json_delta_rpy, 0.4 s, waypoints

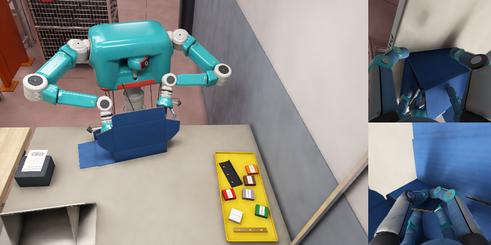R 499 -198 39, 58 1 -82, -56 73 -38, 0, tips 0 -6 123, 7 0 122, 0 8 123, -7 0 122. L 418 61 68, 55 -34 -76, 53 84 1, 91, tips 0 51 123, 51 0 123, 0 -53 123, -55 0 122. Base. Camera 1394 -240 1061, -66 29 -70, 34 94 7

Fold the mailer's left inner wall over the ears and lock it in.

{"right": {"position": {"x": -1.6, "y": 0.1, "z": -16.4}, "rotation": {"roll": 0.0, "pitch": 1.9, "yaw": 0.3}, "thumb": {"thumb_x": 0.0, "thumb_y": 26.3, "thumb_z": -20.5}, "index": {"index_x": -32.5, "index_y": 0.0, "index_z": -29.7}, "middle": {"middle_x": 0.0, "middle_y": -35.4, "middle_z": -32.7}, "ring": {"ring_x": 33.5, "ring_y": 0.0, "ring_z": -30.4}}, "left": {"position": {"x": 8.2, "y": -5.2, "z": -1.7}, "rotation": {"roll": 0.0, "pitch": 0.6, "yaw": 0.0}, "grip": 0.60, "thumb": {"thumb_x": 0.0, "thumb_y": -2.9, "thumb_z": 0.0}, "index": {"index_x": -10.3, "index_y": 0.0, "index_z": -1.0}, "middle": {"middle_x": 0.0, "middle_y": 10.3, "middle_z": -0.1}, "ring": {"ring_x": 12.3, "ring_y": 0.0, "ring_z": 0.2}}, "base": {"forward": 0.5, "left": 0.0, "turn_left": 0.0}}
